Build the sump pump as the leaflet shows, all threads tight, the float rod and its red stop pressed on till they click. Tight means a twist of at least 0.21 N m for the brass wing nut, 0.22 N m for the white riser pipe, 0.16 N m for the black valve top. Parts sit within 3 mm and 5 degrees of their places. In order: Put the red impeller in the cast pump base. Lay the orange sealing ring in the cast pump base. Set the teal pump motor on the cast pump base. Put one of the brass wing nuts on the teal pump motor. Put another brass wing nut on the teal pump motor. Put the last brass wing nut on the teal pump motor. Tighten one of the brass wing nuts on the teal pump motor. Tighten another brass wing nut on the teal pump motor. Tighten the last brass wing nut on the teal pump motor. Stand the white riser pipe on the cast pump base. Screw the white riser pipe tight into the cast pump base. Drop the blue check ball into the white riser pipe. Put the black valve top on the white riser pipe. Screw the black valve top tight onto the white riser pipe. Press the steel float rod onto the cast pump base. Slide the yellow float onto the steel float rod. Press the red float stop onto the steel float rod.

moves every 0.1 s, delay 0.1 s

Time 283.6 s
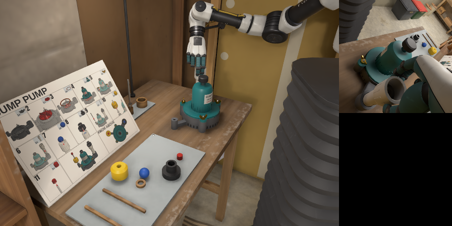C531 R534608516500600500486500401042t514518624i524575625m506574625r490540566l479539559e605562511

R502498500500549500500t506537487i498483496m500485495r500500497l500500497
R502498499500544500500t507537487i498479495m499482494r500500497
R502498499500540501500t507533489i498480495m499483495r500500497l501501498
R501498498500535501500t505523494i499486497m500488497
R501498497500524501500t502508498i499495499m501496499r500500501l500500501
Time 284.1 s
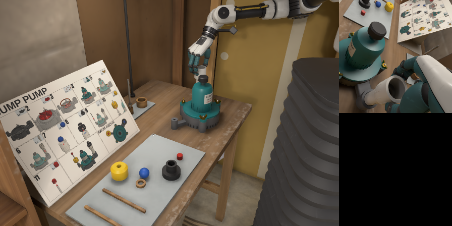C531 R534608517500600500422500437038t513521624i524575625m506573624r490540561l479540555e628544525

Rt500499500i500501500m500501500
R501498498500492500500t501498500i500504500m500503500
R500498498500476500500t501496500i500505500m500505500
R499498498500466500500t502489500i499510500m500511500r500500502l500500502
R499498498500461500500t502491500i500506500
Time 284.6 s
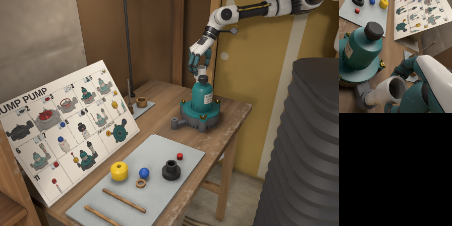C531 R535608517500600500426500433048t512516624i524580625m506578625r490540562l479540556e629540526

R499499498500457500500m500504500r500500502
R499499497500452499500r500500502l500500501
R499499497501449499500t501504501i500498501m500499501r500500502l500500502
R500498497501458499500t501512501i500488501m500488501
R501498498501476499500i500488500
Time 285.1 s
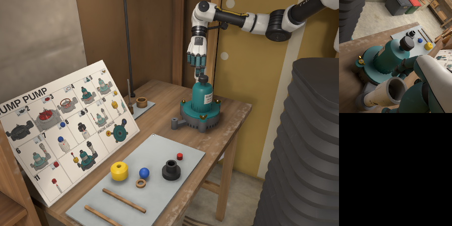C531 R534608516499600499495499400058t514511624i524583626m506584625r490540566l478539559e608561513

R502498500501504499500t501505499i499498499m500498499l501500500
R502499501501531500500t501519496i499496499m500496498r500500498l501500498
R503499502501547500500t502534490i498489497m500489495r500500497
R503498501500550500500t506543484i498481495m499483494l500500497
R502498499500548500500t507537487i498482496m500487496r500500497
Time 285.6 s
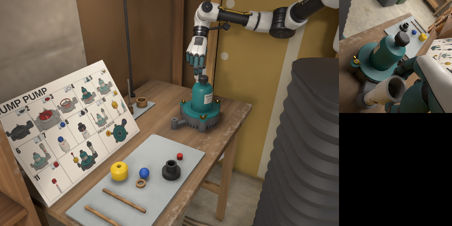C531 R534609517500600501465501406039t512521623i523576625m506574624r490540564l479539558e613559515

R502498498500543500500t508537487i498478495m500483495r500500497l501500498
R502498498500539501500t508532490i498480496m500485496r500500497l501501498
R501498498500533501500t505520495i499488498m500491498r500500499l500500499
R501498497500521501500t501504500i499498500m500499500r500500501l500500501
R501498497500505500500t500499500i500502500m500502500r500500502
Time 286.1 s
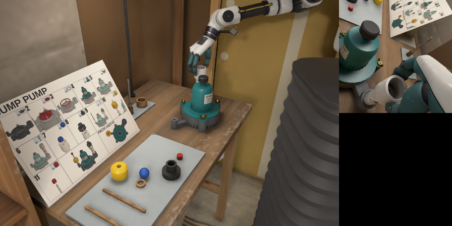C531 R534609517500600501415500447039t512521624i524576625m506573624r491540560l479540555e630538527

R500498498500487500500t500497500i500504500m500504500l500500501
R500498498500473500500t502491500i500508500m500508500r500500501l500500501
R499498497500465500500t503488500i500509500m501511500r500500502l500500502
R499499497500459500500t503492500i500503500m501506500
R499499497500455500500t502497500r500500502l500500502
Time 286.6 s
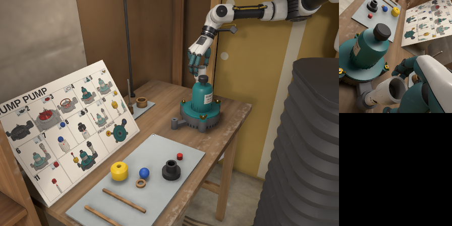C531 R535608516500600500438500422061t513510624i524586625m506585625r491540563l479540558e626546524

R499499498500450499500t501500500m500499501r499500502
R500498498501449499500t501507500i500495500m500496501l500499501
R500498497501463499500t501513500i500488500m500488500
Rt501504500i500498500m500497500
R502499501501513499500t501516498i499494499m500494498r500500499l501500499
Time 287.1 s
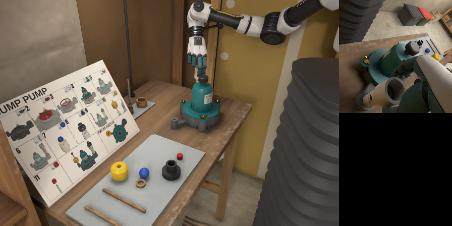C531 R534608516499600500506500400047t515515624i524576625m506577625r490540565l478539559e603563510

R502499501501537500500t502532492i498488497m499489496r500500497l501500497
R503499501500549500500t504545483i498479495m499481493
R503498499500551500500t507541485m500486496r500500497l501500497
R502498499500546500500t509542484i498476494m500482495r500500497
R501498498500541500500t509537487i498478495m500483496l501501498
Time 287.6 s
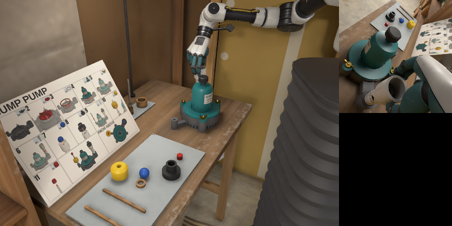C531 R534609517500600501446501416038t511521623i524576625m506573624r490540562l479539556e620554519

R501499499500539501500t509531490i498482496m500487496r500501497l500500498
R501499498500528501500t509525494i498487498m500491498l500500498
R501498497500514501500t508518497i498490499m499494499r500501497l500500498
Rt508513498i498493499m499496499l500501498
Rt507510498i499494499m500498499r500501498
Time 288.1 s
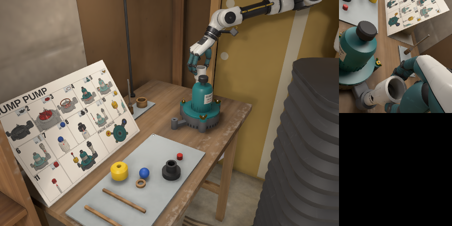C531 R534608517500600501414500449040t513520624i524576625m506573625r490541558l479540553e630536527

Rt506508499i499495499m501499500r500501499l500501499
Rt504506499i499496499m500499500
R501499497500502500500t501502500i500499500m500499500
R501499497500500500500t500499500i500501500m500501500r500499501l500499501
R501499498500488499500t500497500i500503500m500503500
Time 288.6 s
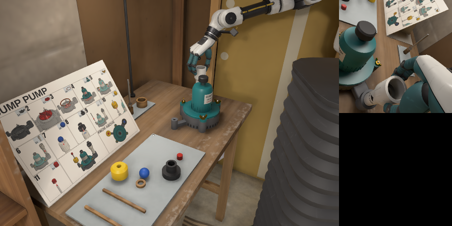C531 R534608517500600500414500450042t514518624i523577625m506574625r490541557l478541551e631535527

R500499498500475499500t500494500i500505500m500505500
R499499497500466500500t501491500i500510500m500511500r500500502l501499503
R499499498500460500500t501493500i500505500r500501505
R500499498500456500500t501497500m501504500r500500505
R500498497500452500500l500501504
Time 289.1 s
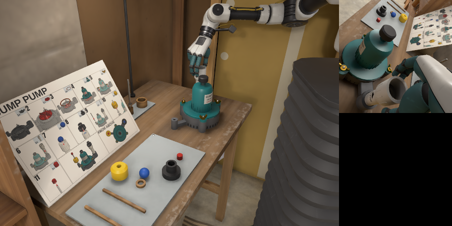C531 R534609516500600500448500414061t514509624i523585625m506585625r490541561l479539555e623551521

R500498497501449499500t500504500i500498500m500498501r500499504l500500505
R500498498501459499500t500512500i500488500m500488500
R500498498501478499500m500488500
R502499501501508499500t501507500i500498500m500498500l500500499
R502499501501533499500t501521496i499495499m500496498r500501498l500500498
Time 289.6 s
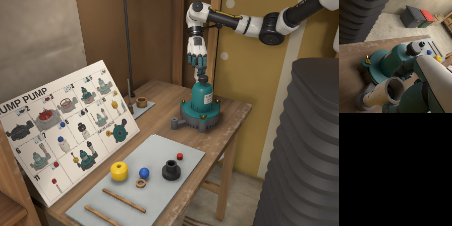C531 R534608515499600499507500400044t515515625i523575625m506574625r490540566l479539560e602563509

R503499502501547499500t503538488i499487497m499488495r500500497l501500497
R503499500500550500500t506541484i499482495m499484494
R503498499500548501500t507534488i499483496m500488496r500500497l501501497
R502498498500543501500t507535488i498479495m500484495r500500497
R502498498500540500500t508529491i498483497m500486497l500500498
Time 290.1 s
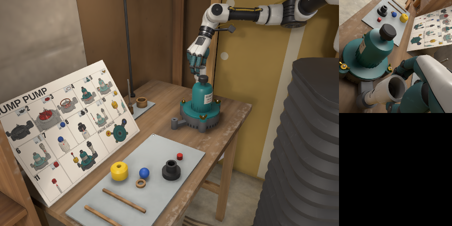C531 R534609517500600501437501423038t511522623i524576625m506574624r491540562l479540556e623551521

R501498497500532500500t504515497i499491499m500493499
R501498496500519501500t500501500i500501500m500500499r500500502l500500501
R500498497500501501500t500498500i500502500m500502500r500500502
R500498498500483500500t501497500i500505500m500504500
R499498498500471500500t503488500i500510500m500510500r500500501l500500502
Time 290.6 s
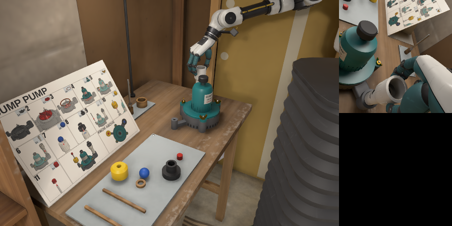C531 R535609517500600501416500446043t510519624i524578625m506576624r491540562l479540556e631536527

R499499497500464500500t503488500i500508500m500511501r500500502
R499499497500458500500t503493500i500502500m500505501l500500502
R499499497500454500500r499500502l500500502
R500498498500449499500
R500499498501451499500t501510500i499493500m500493500r500500502
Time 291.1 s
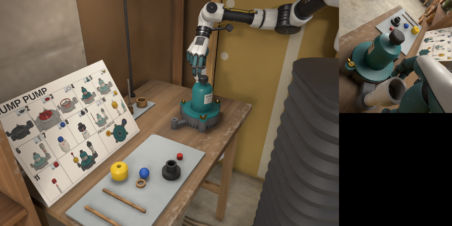C531 R534609516499600500469499405061t514509624i524584625m506585625r490540565l479539558e617556518

R500498498501466499500t501513500i499488500m500488500l500500501
R501499499501489499500t501502500i500499500m500499500
R503499501501519499500t501512499i500496500m500496499r500501499l500500499
R503499501501540499500t502529493i499489497m500490496r500500497l501500497
R504498502501549500500t504544484i498479495m499480493
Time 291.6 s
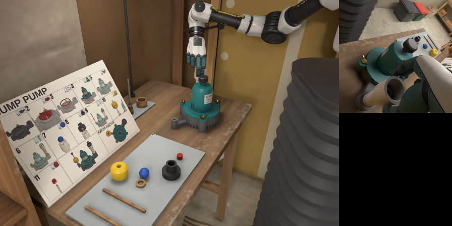C531 R534609516500600500490500401043t513518624i524576625m506576625r490540565l478539559e604562511

R503498500500550500500t506538486m499486495r500500497l501501497
R502498499500546500500t507536488i498480496m500484496r500500497
R502498498500542501500t508532490i498481496m501485496r500500497l500500498
R502498498500537501500t506523494i498487498m500489498l500500498
R501498497500526501500t502510498i499495499m499496499r500500501l501500500
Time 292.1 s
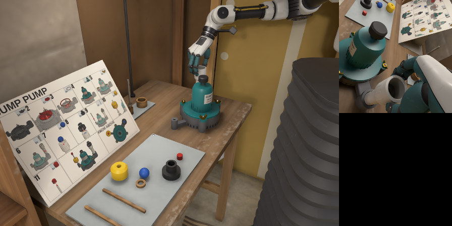C531 R534609517500600501423500436038t511521624i524575625m506574624r491540561l479540555e627545524

Rt500499500i500501500m499501500l500500501
R500498498500494500500t500498500i500503500m500503500
R500498498500478500500t501497500i500505500m500505500l500500501
R500499498500468500500t503488500i500510500m501511500r500500502l500500502
R499499498500461500500t504490500i500506500m501508500l500499502
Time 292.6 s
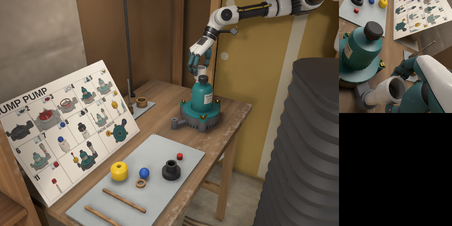C531 R535609517500600500425500434047t511517624i524580625m505578625r491540562l479540556e629541526

R499499498500456500500t503494500i500502500m501503500r500500502l500499503
R499498497500452500500r499500502l500500502
R500499497501449499500t501500501m500500501l500500502
R500498497501457499500t501512501i500488500m500489501r500500502
R500498498501474499500t501508500i500497500m500497500r500501501
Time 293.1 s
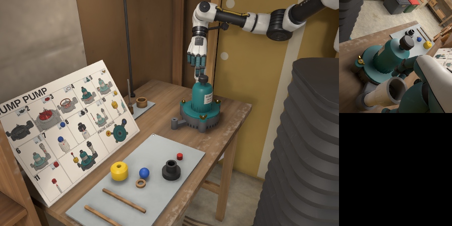C531 R534609516499600499493499400060t514509624i524584625m506584625r490540565l478539559e609561513

R501498500501501499500t502522497i499491499m500491498r500501498l501500498
R502499501501528499500t503536489i498486497m500487495r500500497
R503499501501545499500t504545483i498480496m500481494r500500497l501500497
R503498499500551500500t506541485i498481496m500487496r500500497
R503498499500549500500t508540484i498477494m499483495r500500497l501500498
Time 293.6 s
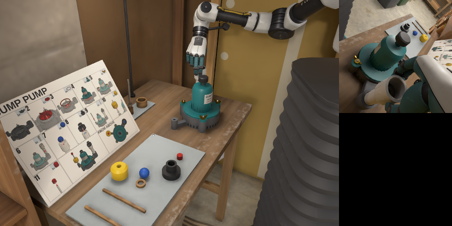C531 R534609517500600500467500406039t512521624i524576625m506573623r490540563l479539557e612560515

R502498498500544500500t509536488i498480496m499484496r500500497l500500498
R502498498501540500500t509529492i498484497m500488497r500500497l500500498
R501498498500534501500t505517497i499491499m501494499r500500499
R501498496500521501500t499503500i500498500m500499500r500500501l500500501
R501499497500506501500t498499500i500502500m500502500
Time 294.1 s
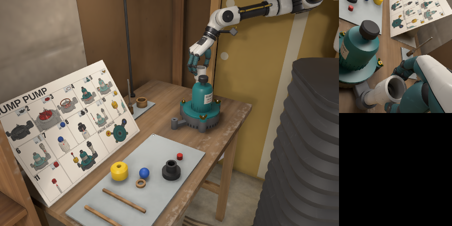C531 R534609517500600500415500447040t512520624i524576625m506573624r490540559l479539554e630539526

R501499498500487500500t500498499i500504499m500504499
R500499498500473500500t501491499i500508500m500508500r500500502l501500501
R499498497500465500500t503489500i499511500m501513501l500500502
R499498497500459500500t503492500i499504500m501508501r500501503l500500503
R499499497500454499500t503497501m501502501r500501503l500500502
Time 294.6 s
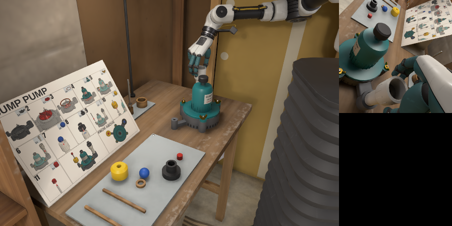C531 R535609517499600500438500422061t512510624i524587625m506585625r490540562l479539557e626547523

R499499497501451499500i500497500m500498500r500500502l500500502
R500499497501450499500t501507500i500495500m500496500r500500502
R500498498501463499500t501512500i500487500m500488500
R501498499500480499500t500511500m500488500
Rt500508499i500497500m500497499r499500500
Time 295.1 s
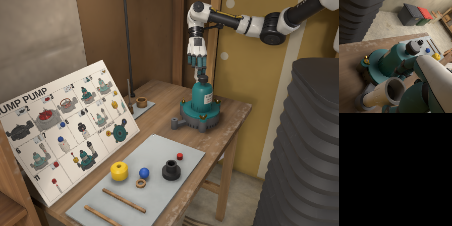C531 R534609515499600500506500400047t516515625i524576625m506577625r490541566l478539559e603563509

Rt501524495i499493499m500494498r500500497l501500498
Rt503539487i498484496m499487495r500500497
Rt504541485i498480495m499484494r500500497l501500497
Rt504542485i498476494m500481494r500500497
R501498497501510500500t503536488i498479495m500483495r500500497l500500498
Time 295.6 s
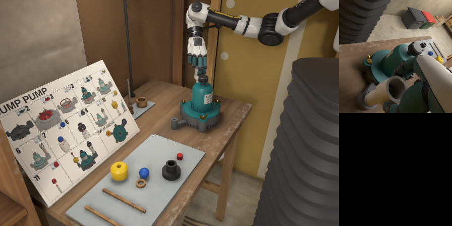C531 R534609516500600499509499400040t516520624i524575625m505573624r490540562l479539556e600563508

R501499498501529500500t502532490i498483496m500486496r500500497l500500498
R501499500501545500500t502527493i498488498m500491498r500500497l500501498
R502499501500550500500t502520496i499491499m500495499l500501498
R502499501500548501500t502514497i499494499m501497499r500501498l500501498
R501499500500544501500t503510498i499495499m501498499r500501498l500501498
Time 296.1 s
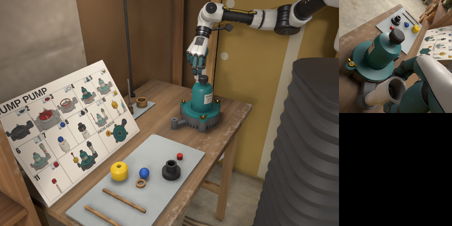C531 R534609516500600500453501412041t514519624i524574626m506574625r490540558l479540553e617557517

R501499500500540501500t503507499i499496499
R501499499500534500500t502505500m500497500
R501498498500523500500t500502500i500499500m500499500r500500501l500500501
R500499498500507500500t499499500i500501500m500501500
R500499499501488500500t500497500i500503500m500503500
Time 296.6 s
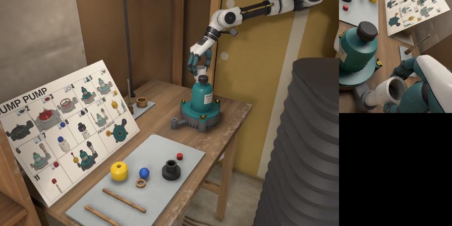C531 R535609516500600500414500450043t513518624i525576625m506575625r491541557l478541552e630537527

R499499499501474500500t501493500i500506500m500506500r500500501l500499501
R499498499500466500500t501491500i500508500m500511500r500499504l501498503
R499499498500460500500t501494500i499506500m500506500l500499502
R499499497500455500500l500500502
R499499496500451500500t501500500r500500502l500500502
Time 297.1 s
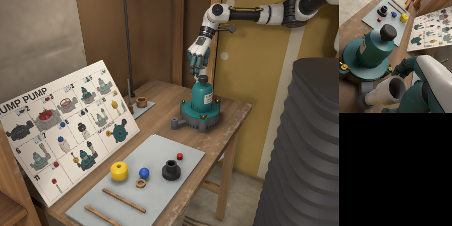C531 R535609517500600500449500414061t514509624i524584625m506585625r491540561l478540555e623551521

R500498497500450499500t501505500i500496500m500497500r499500505l501499505
R500498498500462499500t500513500i500488500m500488500
R501498498501480499500
R502499501502510499500t500508499i500497499m500497499r500500499l500501500
R502498501501535500500t501523495i499494499m500495498r500500497l500500498
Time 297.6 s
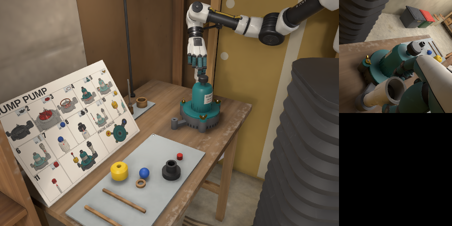C531 R534609516499600500506500400044t515516625i524575625m506574625r490540566l479539560e601563509

R503498501500549500500t503539487i498485496m499487495l501500497
R503498500500550500500t507540485i498480495m499485495r500500497l501500497
R502498499500547500500t508539486i498478495m499483495r500500497
R501498498500543500500t509535488r500500497l501500498
R501498498500540501500t508529492i498483497m500486497l500500498
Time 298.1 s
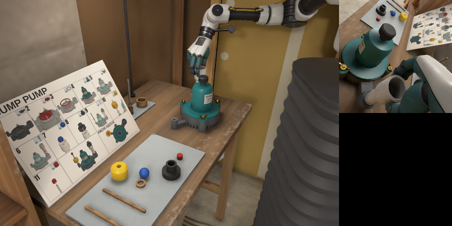C531 R534609517500600500435501424038t512522624i524575625m505573624r490540562l479539556e623551521

R501498498500530501500t504515497i499492499m500494498l500500499
R501498497500517501500t499501500i500501500m500501500r500500501l500500501
R500498497500499500500t499499500i500503500m500503500
R500498498500481500500t500497500i500505500m500504500
R499499498500469500500t502489500i500510500m500511500r500500502l500500502
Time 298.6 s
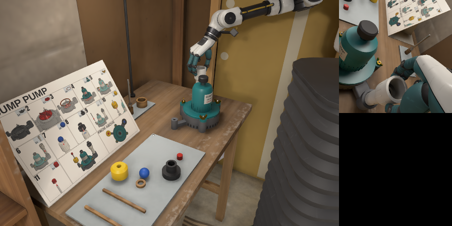C531 R535609517500600500416500445043t511519624i524578625m505576624r490540561l479539556e631537527

R499499498500462500500t503488500i500508500m501511500
R499499497500457500500t503493500i500502500m501505501r500501503l500500502
R499498497500453500500t502499500r500500502l500500502
R499498497501449499500r500500502
R500498497501454499500t501511500i500491500m500491500
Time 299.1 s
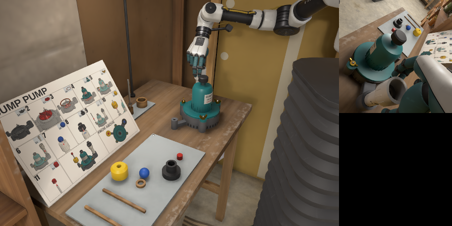C531 R534609516499600500472499404061t515509624i524584625m506585625r490540565l478539559e616557517

R500498498501470499500t500512500i500488500m500488500l501500501
R502499500501494499500t500504500i500499500m500498500
R502499501501524499500t500515498i499496499m500496498r500501499l500500499
R503499502501543499500t502532492i499488498m500489496r500500497l500500497
R503499501500550500500t505545483i498479495m499481493r500500497
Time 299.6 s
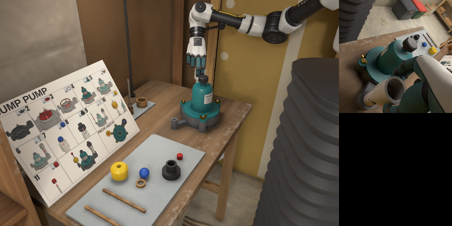C531 R534609516500600500486500401042t513519624i523575625m506575624r490540565l479539559e605562511

R503498499500549501500t506536487i498483496m499487496r500500497l501501497
R502498498500545501500t507536488i498479495m499483495r500500497
R502498498500541500500t507531490i499482496m500485496r500500497l501501498
R501498498500536500500t505520495i499488498m500490498l500500499
R501498497500523501500t502506499i499497500m500497499r500500501l500500501
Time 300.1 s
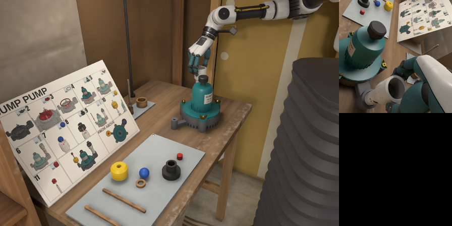C531 R534609517500600500422501438038t511521624i524575625m506574624r490540560l479540555e628544524

R501498497500509501500t500499500i499502500m500501500
R501499498500490500500t501498500i500504500m500504500
R500499498500475500500t502495500i500506500m500505500r500500501
R499498498500465500500t503488500i500510500m500512500r500500502l500500502
R499498498500459500500t503490500i500505500m500508500l500499502
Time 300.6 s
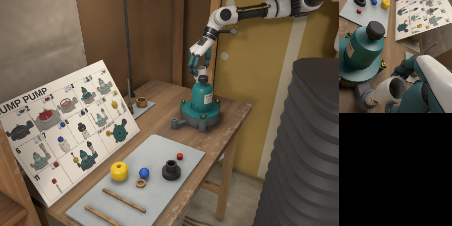C531 R535609516500600500427500432049t511516624i523581625m506579624r490540562l479540556e629542525

R499499498500454500500t503495500m501503501r500500502l500499503
R499499497500451500500r500500502
R499499497501449499500t501506500i500497500m500497500r500500502
R500498498501462499500t501513500i500488500m500488500
R501498498501481499500t500507500i500492500m500492500
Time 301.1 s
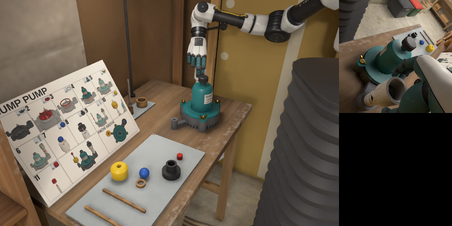C531 R534609516499600499498499400056t515512624i524583625m506583625r490540565l479539559e607562512

R502499501501510499500t500508500i500497500m500497500
R502499501501535499500t501523496i499494499m500494498r500501498l500500498
R503498501501548499500t503539488i498485497m499486495r500500497l501500497
R503498500500550500500t506542484i498481495m499484494
R502498499500547501500t508539486i498479495m500484495r500500497l501501497
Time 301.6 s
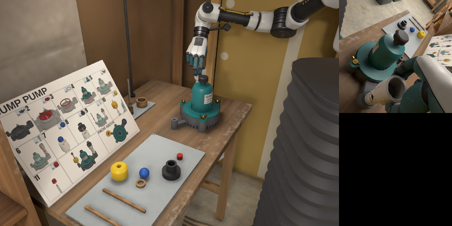C531 R534609517500600501462501408039t511521624i523576625m506574624r490540563l479539557e613559516

R502498498500542501500t509535488i499478495m500483495r500500497
R502498498500539500500t509530491i499482496m500486496l500500498
R501498497500529500500t508524494i499486498m500490498r500500497l500500498
R501498496500515501500t508517496i498489498m500493498l500500498
Rt507513498i498492499m500495499r499501497l500501498
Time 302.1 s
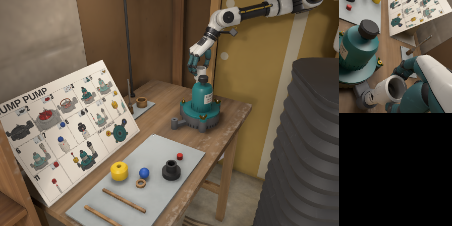C531 R534609517500600500415501447039t511521624i524576625m506573625r491540559l479540553e630539526

Rt507510498i499494499m500497499
Rt507509499m500498500l500501499
R501498497500501500500t505507499i499495499
R501498497500503500500t501502500i500498500m500499500
R501498497500500500500t499499500i500501500m500501500r500500501l500499501
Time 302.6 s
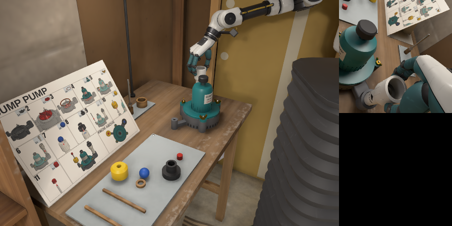C531 R534609517500600500414500449041t513519624i523577625m506574625r490541557l478541552e631537527

R501499497500488500500t500497500i500503500m500503500
R500499498500474500500t501494500i500505500m500505500
R500499498500465500500t502490500i500509500m501511500r500499503l500500502
R499498498500459500500t502493500i500505500m501508500r500498503
R499498497500455499500r500500505l501499505
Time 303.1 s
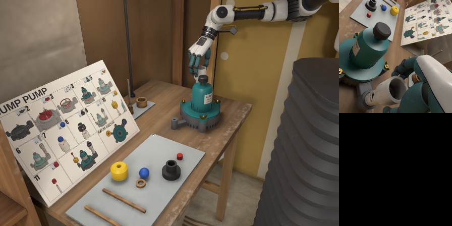C531 R535609516499600500437500423058t513511624i524584626m506583625r490540559l478540554e627547523

R499499497500451499500t501500500i500499500r500500504l501500503
R499499497501449499500t501505500i500497500m500497500r500501505l501499504
R500498498501461499500t501512500i500488500m500488500
R501498498501480499500m500488500
R502499501501510499500t501508499i500497499m500498499r500500499
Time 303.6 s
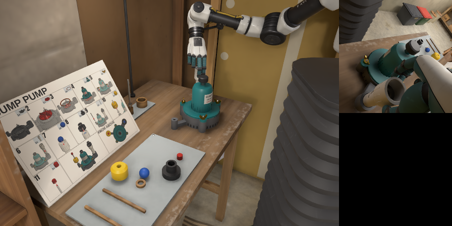C531 R534609516499600499506499400047t515515624i524577626m506577625r490540566l479539559e603563510

R502499501501535500500t502523496i499494499m500495498r500500497l500501498
R503498502501549500500t504539487i498486496m499488495l501500497
R503498500500550500500t506541485i498481496m499485495r500500497l501500497
R502498499500548500500t508540485i498478494m499484495r500500497l501500498
R502498498500543500500t508536488i498477495m500483495r500500497l500500498
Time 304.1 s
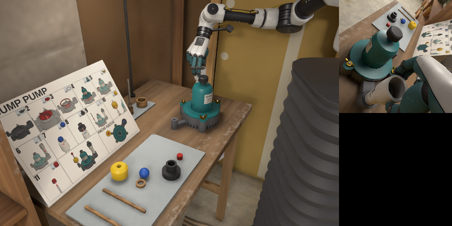C531 R534609517500600500447500415038t511522624i524576625m506573624r490540562l479539556e619555518

R501498498500539501500t508530491i498483497m500486496
R501498497500530501500t504515497i499492499m500493498
R501498497500517501500t500501500i500501500m500501500r500500501l500500501
R500498498500500500500t500499500i500503500m500503500
R500499498500482500500t501497500i500505500m500504500
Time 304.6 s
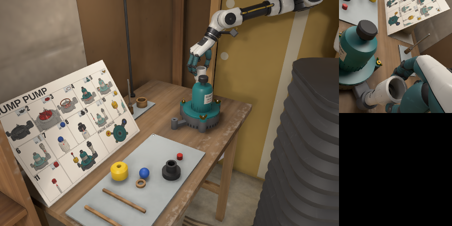C531 R535609517500600500414500449042t510519624i524577625m506575624r490540561l479539555e631537527

R499499498500469500500t502488500i500510500m500510500r500500502l501500502
R499498497500461500500t503487500m500512501l500500502
R499498497500457500500t503493500i500502500m500506501r500500503
R499499497500453500500t502499500m500500501l500500502
R500499498501449500500t501502500r500500502
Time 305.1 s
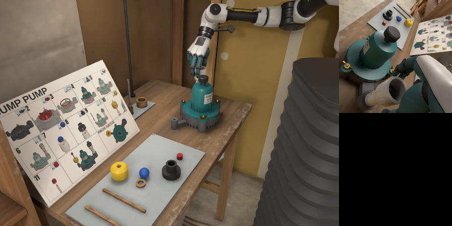C531 R534609516499600500456500410064t514508624i524586625m506586625r490540564l479539557e621553520

R500498498501453499500t501511500i500491500m501491500l500500502
R500498498501471499500t501513500i500488500m501488500
R501499499501495499500t500503500i500499500m500498499
R503499501501524499500t501515498i499495499m500495498r500501499l501500499
R503499502501543499500t502532492i499488497m499488496r500500497l501500497
